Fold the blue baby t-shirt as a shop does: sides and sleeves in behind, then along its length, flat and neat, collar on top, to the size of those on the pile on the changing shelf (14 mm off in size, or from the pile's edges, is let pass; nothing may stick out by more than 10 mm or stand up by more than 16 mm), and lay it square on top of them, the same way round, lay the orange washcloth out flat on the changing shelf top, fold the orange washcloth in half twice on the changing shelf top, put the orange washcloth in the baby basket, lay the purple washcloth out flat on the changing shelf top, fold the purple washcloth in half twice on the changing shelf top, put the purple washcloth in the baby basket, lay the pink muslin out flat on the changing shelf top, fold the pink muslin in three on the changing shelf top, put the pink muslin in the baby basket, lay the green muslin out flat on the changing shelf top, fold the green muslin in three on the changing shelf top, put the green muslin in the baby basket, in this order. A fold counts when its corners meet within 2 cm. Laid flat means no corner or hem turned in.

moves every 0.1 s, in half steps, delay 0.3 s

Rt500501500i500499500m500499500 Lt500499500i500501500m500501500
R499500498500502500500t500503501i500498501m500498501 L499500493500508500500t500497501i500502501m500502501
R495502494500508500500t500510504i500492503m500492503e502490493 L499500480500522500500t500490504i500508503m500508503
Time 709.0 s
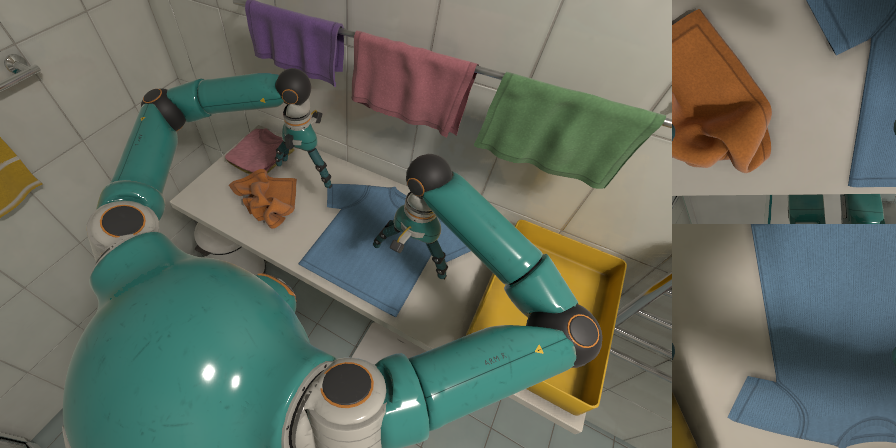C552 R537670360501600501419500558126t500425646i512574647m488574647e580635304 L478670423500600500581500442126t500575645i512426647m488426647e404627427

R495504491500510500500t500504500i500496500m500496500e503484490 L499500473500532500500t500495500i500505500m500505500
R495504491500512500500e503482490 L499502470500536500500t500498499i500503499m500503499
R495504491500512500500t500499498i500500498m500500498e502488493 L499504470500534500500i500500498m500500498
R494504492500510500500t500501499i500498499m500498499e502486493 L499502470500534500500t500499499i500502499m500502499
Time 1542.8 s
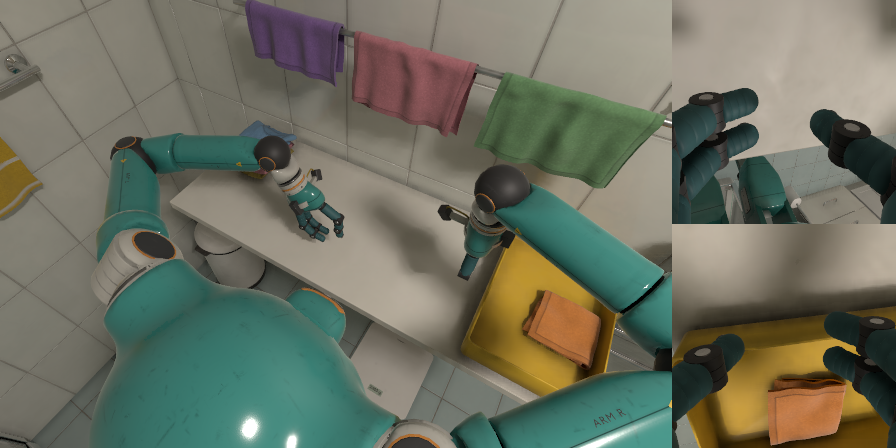C552 R566662351515599509553484584049t500466646i512533647m488533647e597607284 L494679381546587481580450466030t500524645i512477647m488477647e393637399

R502526516
R501508504
hold
R500500497500500500500
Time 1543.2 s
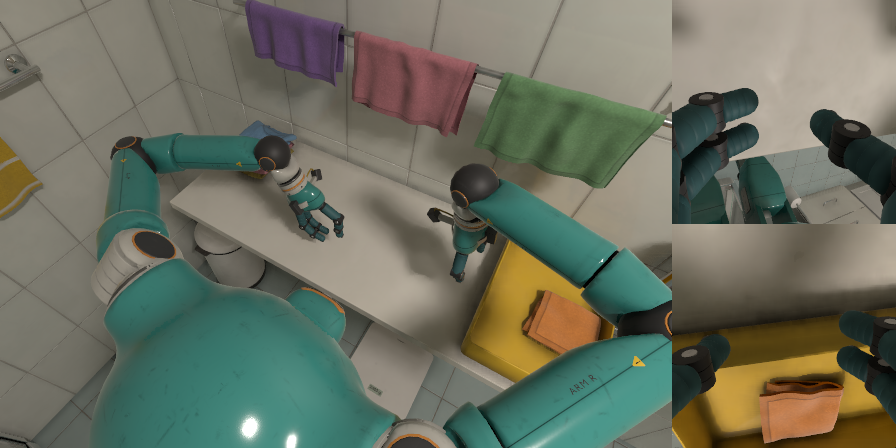C552 R567670356524597501552486584075t500453646i512545647m488545647e593610294 L494679381546587481580450466030t500524645i512477647m488477647e393637399

R504500499t500504500i500497500m500497500
R530500496497502502500t500505500i500499500m500499500
R559502491495504507500t500508500i500496500m500496500
R574504487496504508500t500503500i500496500m500496500
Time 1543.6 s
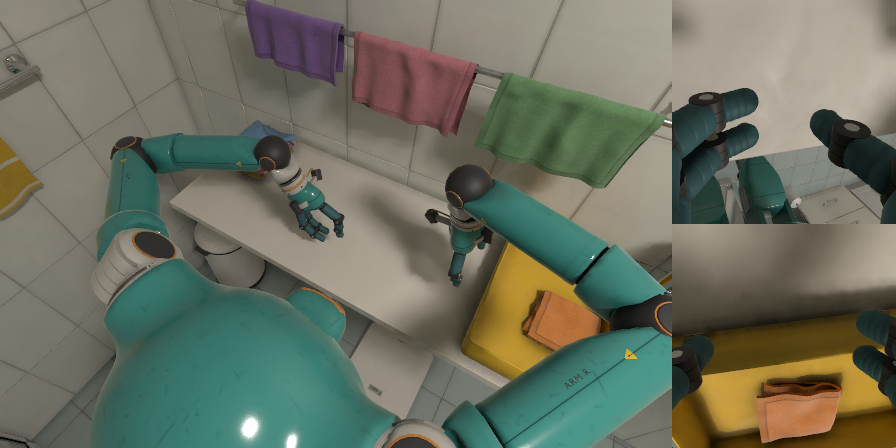C552 R567670356525597501552486584083t500449646i512550647m488550647e593610293 L494679381546587481580450466030t500524646i512477647m488477647e393637399

R577504487497502510500t500505500i500492500m500492500
R574504487496502508500t500498500i500499500m500499500
R572506488496504508500t500503500i500497500m500496500
R574510487495504509500t500506500i500494500m500495500
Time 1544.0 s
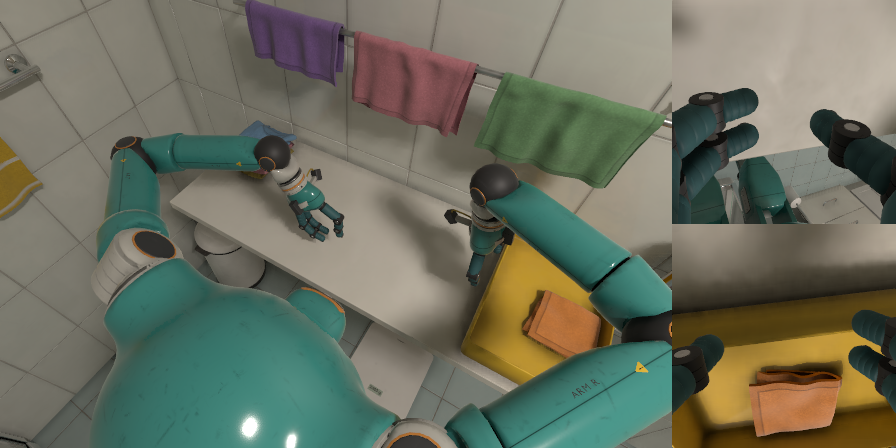C552 R580671354520598497555491583073t500456646i512545647m488545647e597611286 L495679381546587481580450466030t500524645i512477647m488477647e393637399

R576510486495502509500t500511500i500488500m500488500
R581514486493504508500t500503500i500498500m500498500
R586520485493504508500t500505499i500497499m500496499
R589530483495504509500i500496500m500496500
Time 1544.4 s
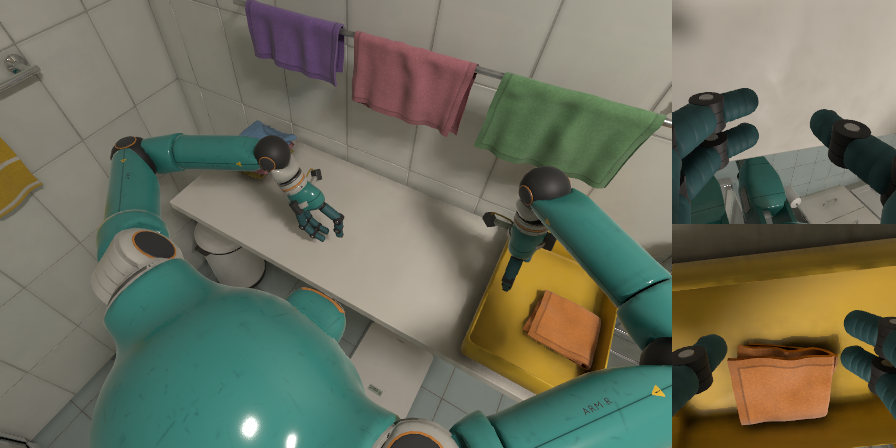C552 R595673351513599493557498582062t500460646i512540647m488540647e599613281 L494679381546587481580450466030t500524646i512477647m488477647e393637399

R587536481493506511500t500505500i500490500m500490500
R570538485493506511500t500505500i500495500m500495500
R548538493495504509500t500505500i500494500m500495500
R523538497495502504500t500505500i500496500m500496500
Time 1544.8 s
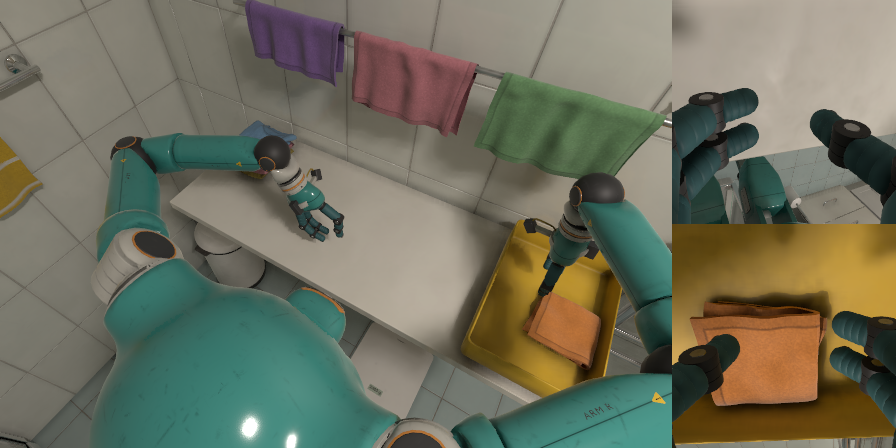C552 R614678347504599488559507580050t500466645i512533647m488533647e599617281 L494679381546587481580450466030t500524646i512477647m488477647e393637399

R507538499t500502499i500497499m500497499
R500538500498500501500t500507499i500494499m500494499
R500536500t500502500i500498500m500498500
R500530500t500506499i500495499m500496499
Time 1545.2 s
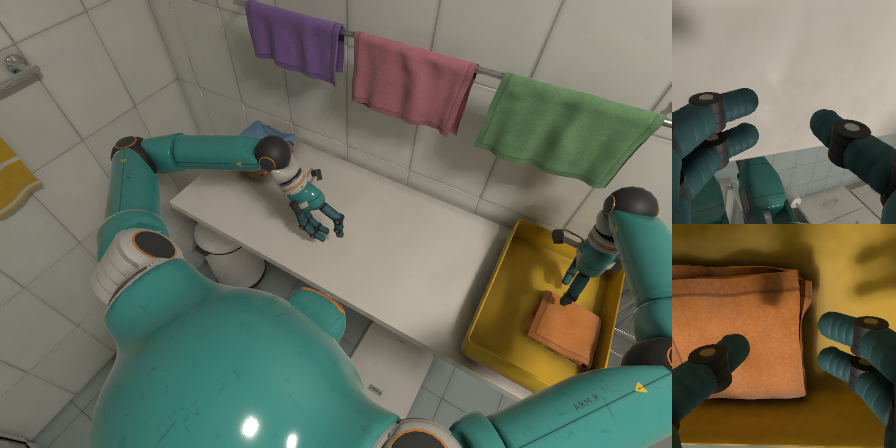C552 R622686345498599484561514578037t500472645i512526647m488527647e598622285 L494679381546587481580450466030t500524646i512477647m488477647e393637399

R500520500499500498500t500501501i500499501m500499501
R498510501497500500500t500502500i500498500m500498500
R501504502t500501501i500498501m500498501
R501502502498500501500t500502500i500498500m500498500
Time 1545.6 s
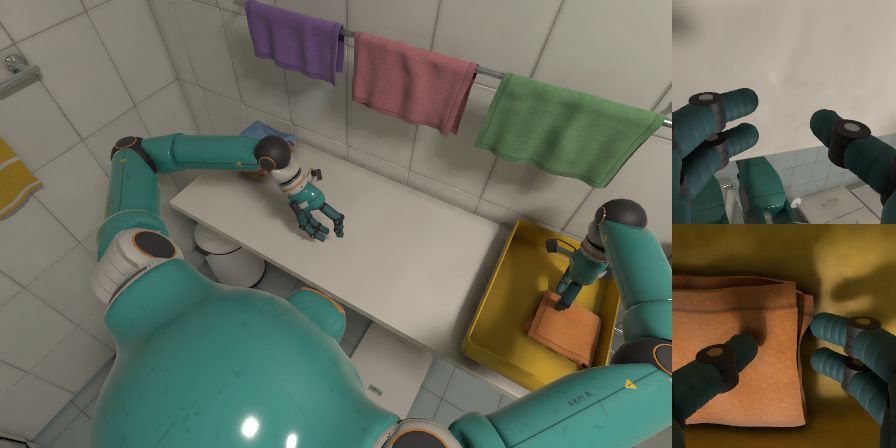C552 R622692345497599484561515578030t500476645i512523646m488523646e598625285 L494679381546587481580450466030t500524645i512477647m488477647e393637399

R501502502498500501500t500508498i500494498m500494498
R501502502497500502500t500513496i500490497m500490497
Rt500512496i500490497m500491497
R501500502498500501500t500509497m500493498
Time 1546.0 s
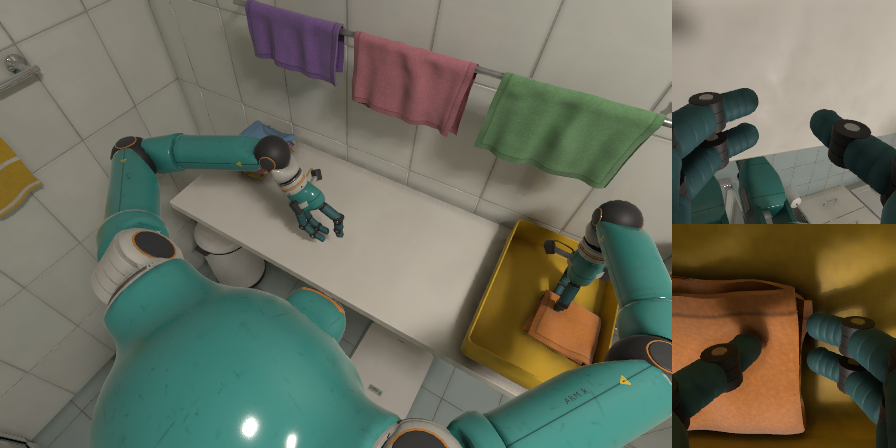C552 R622694345497598482561516578025t500479645i512520647m488521647e597626287 L494679381546587481580450466030t500524645i512477647m488477647e393637399

R503500500498500501500t500506498i500494499m500495499
R503502500498500501500m500495499
R501502502497500500500t500506498i500495499
R500500500497500500500i500495499m500495499
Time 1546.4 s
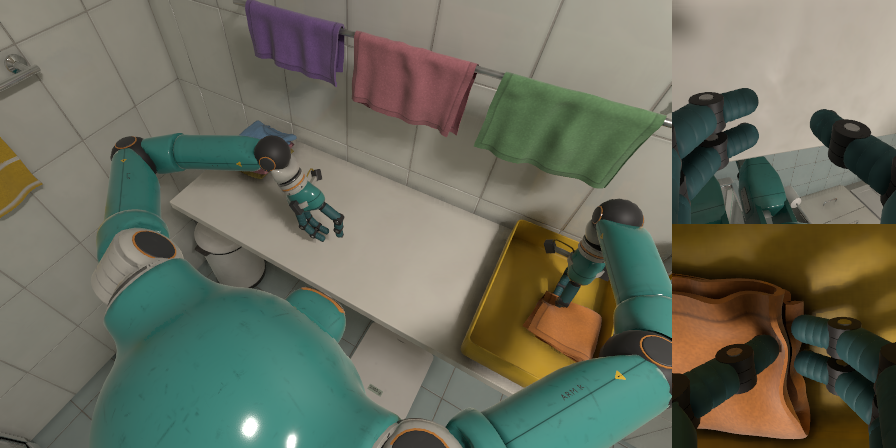C552 R622694345496598480561518577007t500489642i512512644m488513644e596626289 L494679381546587481580450466030t500524645i512477647m488477647e393637399

Rt500507498m500495499
hold
Rt500508497i500494498m500494498
hold
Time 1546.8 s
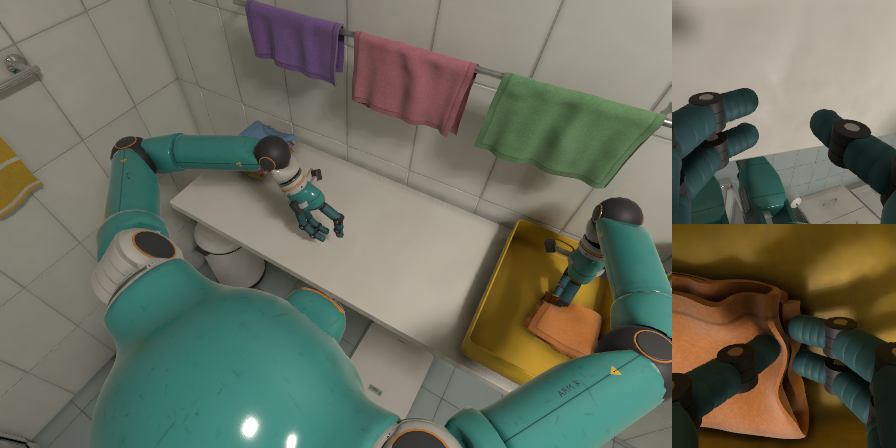C552 R623694345495598479561520577005t500489643i512511645m488512645e596626290 L494679381546587481580450466030t500524646i512477647m488477647e393637399

Rm500493498
Ri500494498
hold
Rt500508497
hold
Ri500494498
Rt500509497i500493498
hold
Rt500509496
R500498500t500509496i500492497m500492497
R499488498
R499474496503498500500
R497466492504498499500
R496466488
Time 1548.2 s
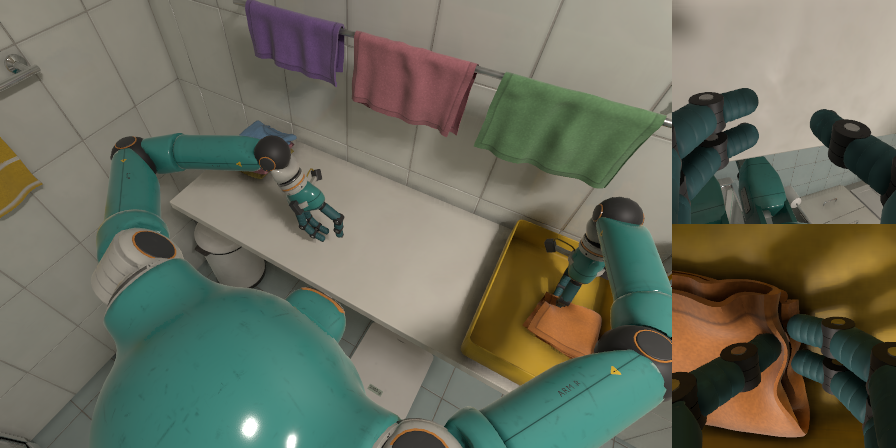C552 R623693345495598479561520577004t500490644i512510645m488511645e596626290 L494679381546587480580450466030t500524646i512477647m488477647e393637399

R493466488502498499500
R490464487503498498500
R489460483508500497500e512468457
R488460479511498494500
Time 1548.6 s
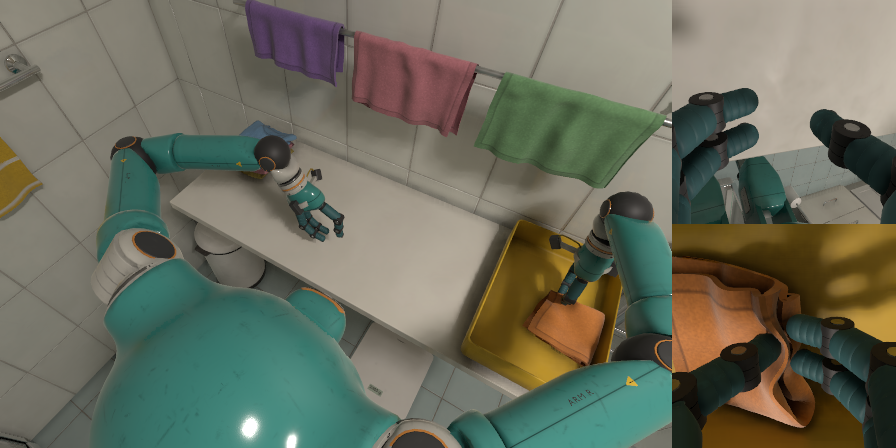C552 R622687343496598480560518578004t500490644i512510645m488511645e597623286 L494679381546587481580450466030t500524646i512477647m488477647e393636399

R484458474512498493500
R480458472512498493500
R478460469513500494500
R477464467513500494500t500509496
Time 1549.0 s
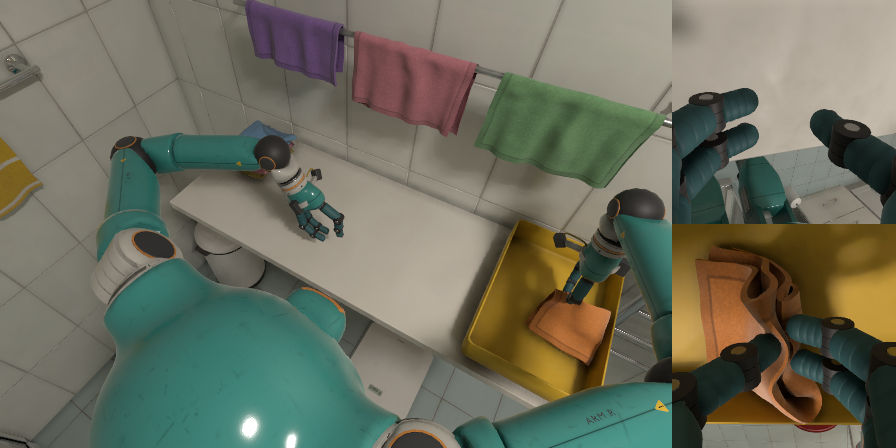C552 R619677339501599488559509580004t500490644i512510646m488511645e601615274 L494679381546587481580450466030t500524646i512477647m488477647e393636399

R478470466512498493500
R478474466511496494500
R477478465511496494500
R477480462509498495500
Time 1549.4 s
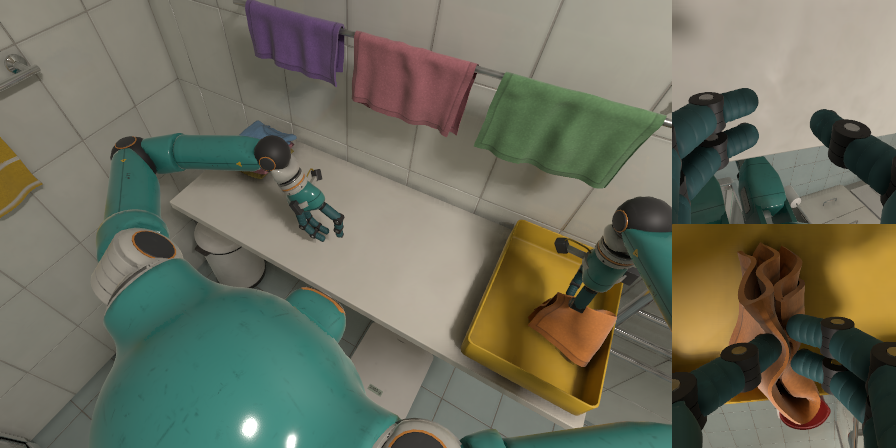C552 R615670333506600497559499581003t500490644i512510646m488511645e602611263 L494679381546587480579450466030t500524645i512477647m488477647e393636399

R477484462509498495500
R478490466509498495500
R479496468509498495500
R481498469506498495500
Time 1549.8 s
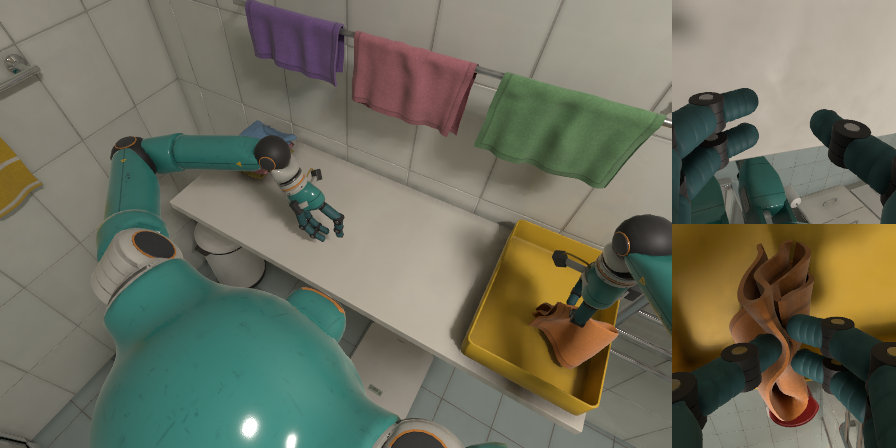C552 R610666325511599504557490582003t500490644i512510646m488511645e601607250 L494679381546587480579450466030t500524646i512477647m488477647e393636399

R483500470505500496500
R483500472506500498500
R483500472506500498500
R484498474506500498500
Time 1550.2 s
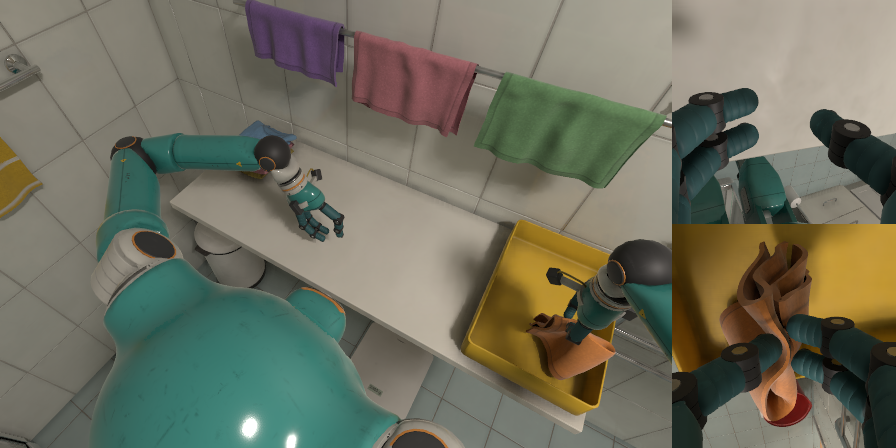C552 R605665319515598510555483582003t500490644i512510646m488511646e599604240 L494679381546587480580450466030t500524646i512477647m488477647e393636399

R486500476505500496500
R487500477505500496500
R492500486
hold
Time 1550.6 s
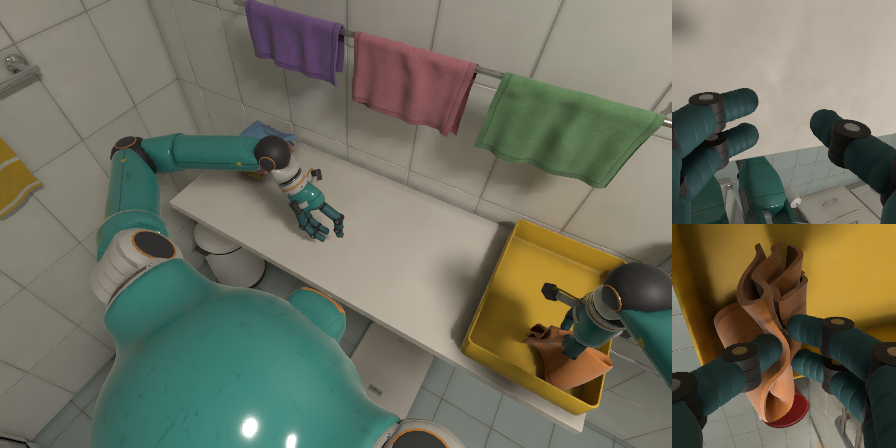C552 R602665313518597515555478581003t500490644i512510646m488511646e595602230 L494679381546587481580450466030t500524646i512477647m488477647e393636399

hold
hold
hold
hold
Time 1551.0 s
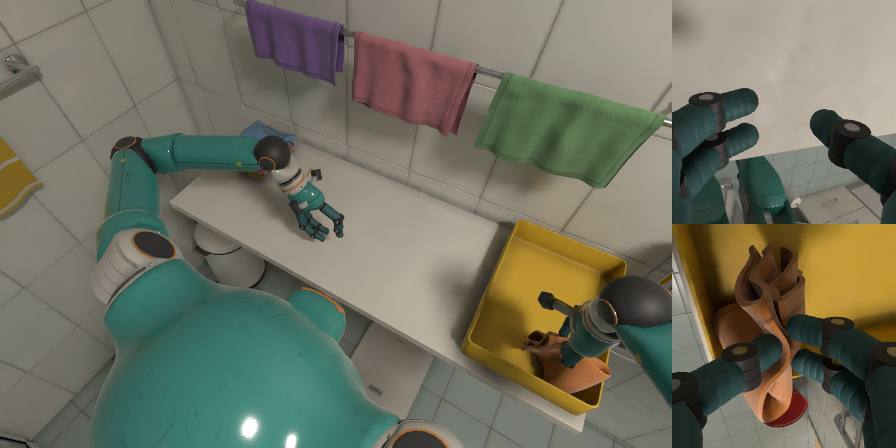C552 R600665311519597516554476580003t500490644i512510646m488511646e594601227 L494679381546587481580450466030t500524646i512477647m488477647e393636399

hold
hold
hold
hold
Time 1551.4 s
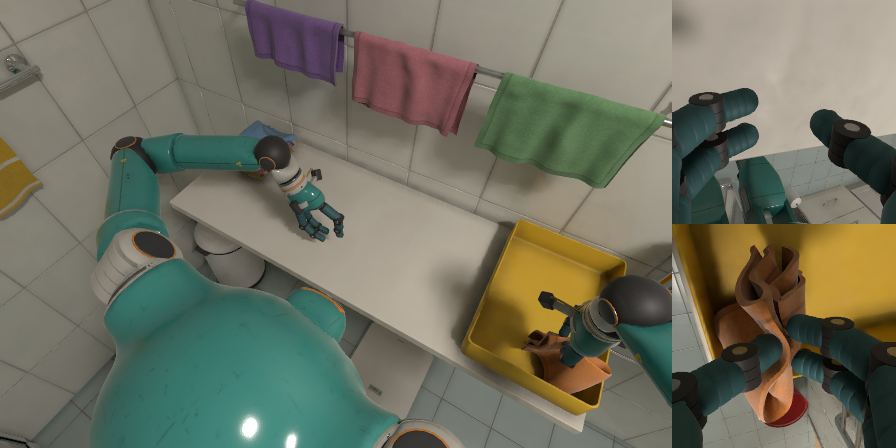C552 R600665311518597516554476580003t500490644i512510646m488511646e594601228 L494679381546587481580450466030t500524646i512477647m488477647e393636399

hold
hold
R501502502
R507506509494500505500
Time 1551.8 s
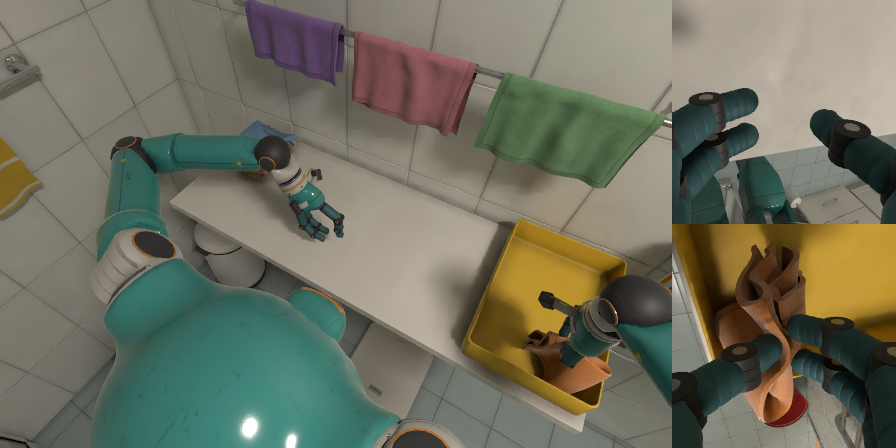C552 R601665311518597516554476580003t500490644i512510646m488511646e594601228 L494679381546587481580450466030t500524645i512477647m488477647e393636399

R512512518485500510500
R514516524480500511500
R514518524479500512500
R514520524479500512500e518514565
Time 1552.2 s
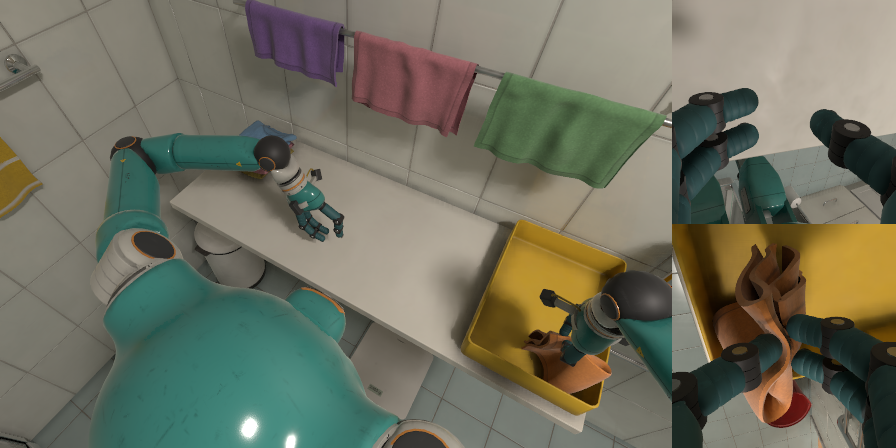C552 R602666312515598511555482582003t500490644i512510646m488511646e596603232 L494679381546587481580450466030t500524645i512477647m488477647e393636399

R516520523480500511500t500509496
R517522525482500512500
R518524526482500512500
R517528528483500508500
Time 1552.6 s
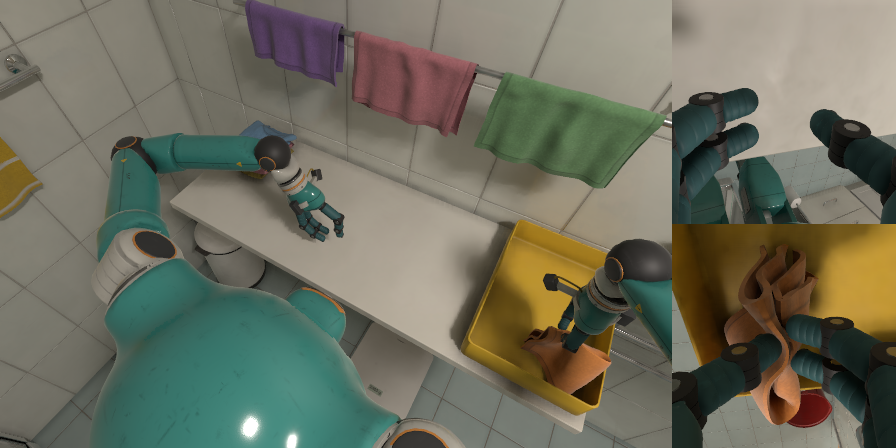C552 R605670317506600496556500583003t500490644i512509645m488511645e600606246 L494679381546587480580450466030t500524645i512477647m488477647e393637399

R518526529487500506500
R519526531488500507500
R519530531489500506500
R521534532491500505500
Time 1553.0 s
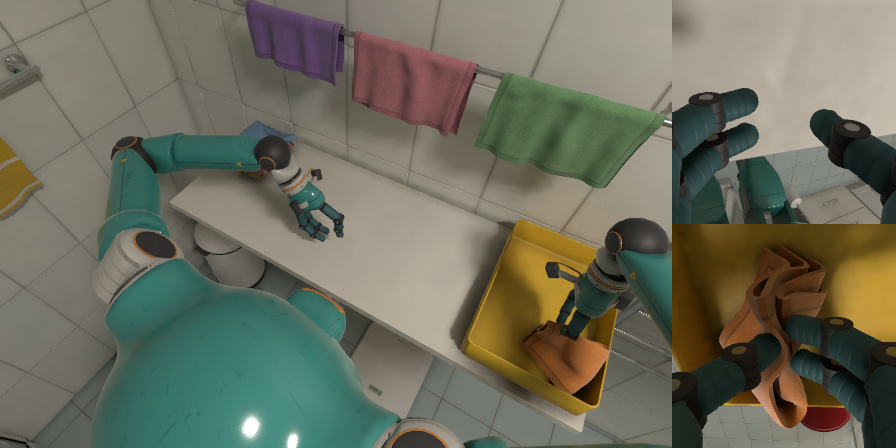C552 R608675322499599485556513582003t500490644i512509645m488511645e602610256 L494679381546587481580450466030t500524646i512477647m488477647e393637399

R521534532
R518534529497500502500
R517534528
R514532524497498500500
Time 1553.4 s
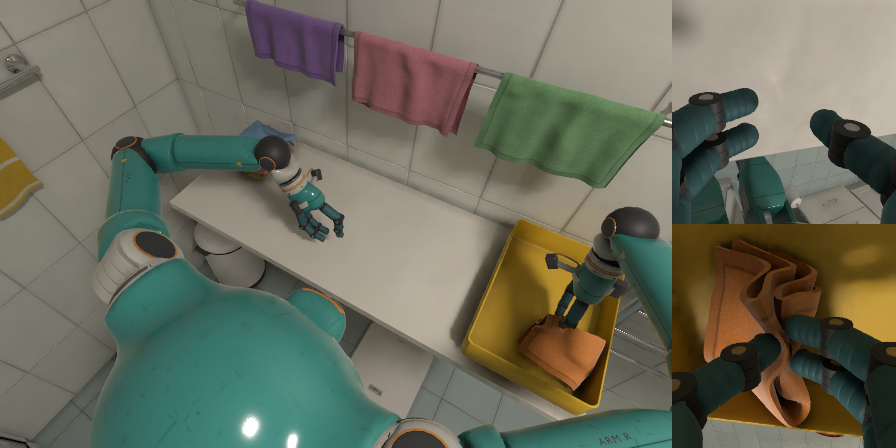C552 R613682330494597477555522581003t500489644i512509645m488510645e602617271 L494679381546587481580450466030t500524646i512477647m488477647e393637399

R513526520
R511524517500500500500
R508522514
R507520512
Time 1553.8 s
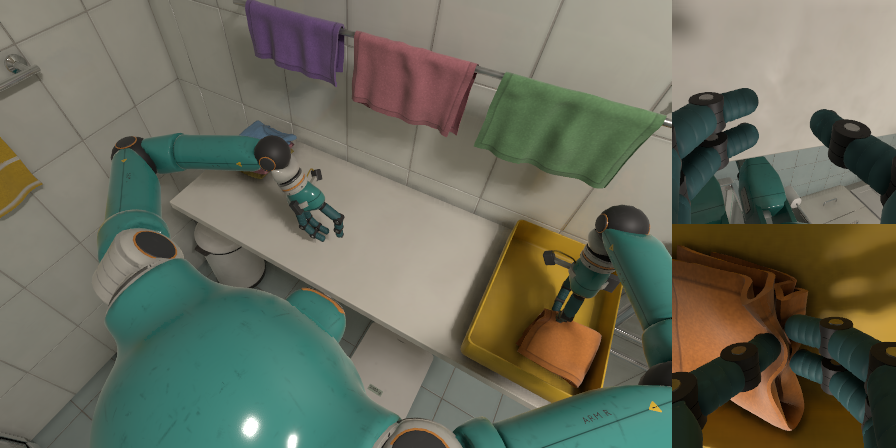C552 R616688334493597475554524580003t500489644i512509645m488510645e600620277 L494679381546587481580450466030t500524646i512477647m488477647e393637399

R506516511
hold
hold
R501500502
